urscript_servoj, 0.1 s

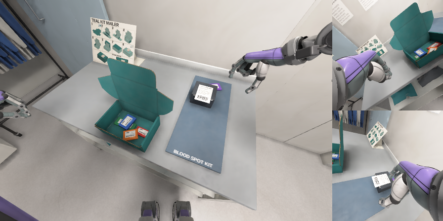R joints 57 67 -24 114 81 -73 14, 464 -260 1072, -7 16 -98, 92 40 0, 47, tips 15 5 123, 15 89 124, 6 44 74, -10 40 66. L joints -3 50 52 108 88 -83 -36, 349 467 1034, 16 -8 -98, -88 44 -18, 0, tips 14 -46 123, 21 -51 124, 5 -47 123, -10 -43 56. Torso joints 482. Base. Head 0 54. Camera 133 0 1362, 58 0 -81, 0 -100 0
servoj([0.9928, 1.1668, -0.4180, 1.9935, 1.4086, -1.2814, 0.2421]) # right
rq_move(131) # right
set_thumb([0.015, 0.005, 0.123]) # right
set_index([0.015, 0.089, 0.124]) # right
set_middle([0.006, 0.044, 0.074]) # right
set_ring([-0.010, 0.040, 0.066]) # right
servoj([-0.0502, 0.8774, 0.9135, 1.8911, 1.5393, -1.4461, -0.6346]) # left
rq_move(255) # left
set_thumb([0.014, -0.046, 0.123]) # left
set_index([0.021, -0.051, 0.124]) # left
set_middle([0.005, -0.047, 0.123]) # left
set_ring([-0.010, -0.043, 0.056]) # left
set_torso([0.482])
set_base([0.000, 0.000, 0.0000])
set_head([0.0007, 0.9507])

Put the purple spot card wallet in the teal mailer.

servoj([0.9843, 1.1674, -0.4187, 1.9936, 1.4049, -1.2736, 0.2402]) # right
rq_move(129) # right
set_thumb([0.016, 0.004, 0.123]) # right
set_index([0.015, 0.090, 0.124]) # right
set_middle([0.006, 0.044, 0.075]) # right
set_ring([-0.010, 0.041, 0.066]) # right
servoj([-0.0512, 0.8725, 0.9091, 1.8894, 1.5361, -1.4418, -0.6403]) # left
set_thumb([0.021, -0.082, 0.100]) # left
set_index([0.019, -0.035, 0.116]) # left
set_middle([0.004, -0.032, 0.113]) # left
set_ring([-0.010, -0.042, 0.056]) # left
set_base([0.000, 0.000, -0.0001])
set_head([0.0029, 0.9501])
